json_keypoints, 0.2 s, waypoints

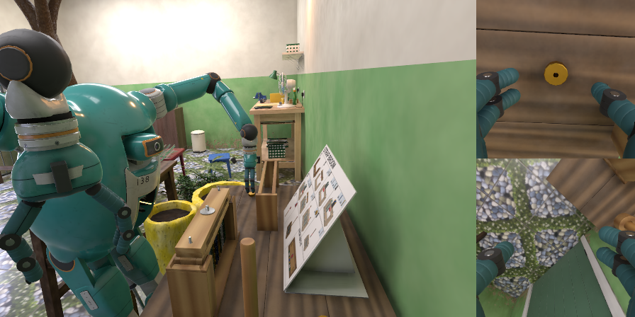R 310 -463 296, 0 0 -100, 68 74 0, 84, tips 0 -51 145, 12 50 147, -12 50 147. L 391 389 53, 0 0 -100, -5 100 0, 72, tips 0 45 146, 12 -44 147, -12 -44 147. Base. Camera 589 -726 504, -21 94 -28, 98 20 -6
{"right": {"points": [310.2, -462.5, 415.9, 275.3, -500.7, 295.9, 345.3, -424.3, 295.9], "thumb": [0.0, -50.9, 144.9], "index": [11.5, 50.0, 146.5], "middle": [-11.5, 49.7, 146.6]}, "left": {"points": [391.1, 389.3, 173.0, 388.7, 435.0, 52.9, 393.4, 343.5, 53.0], "thumb": [0.0, 44.8, 145.8], "index": [11.5, -43.9, 146.7], "middle": [-11.5, -43.9, 146.8]}, "base": [0.0, 0.0, 0.000]}

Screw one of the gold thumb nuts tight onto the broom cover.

{"right": {"points": [310.8, -462.2, 413.5, 275.2, -500.5, 293.6, 345.4, -423.8, 293.4], "thumb": [0.0, -51.1, 144.9], "index": [11.5, 50.3, 146.4], "middle": [-11.5, 50.7, 146.4]}, "left": {"points": [389.4, 389.4, 165.2, 386.8, 435.5, 45.2, 391.4, 343.3, 45.2], "thumb": [0.0, 44.8, 145.9], "index": [11.5, -44.4, 146.6], "middle": [-11.5, -44.4, 146.7]}, "base": [-0.1, 0.0, 0.000]}
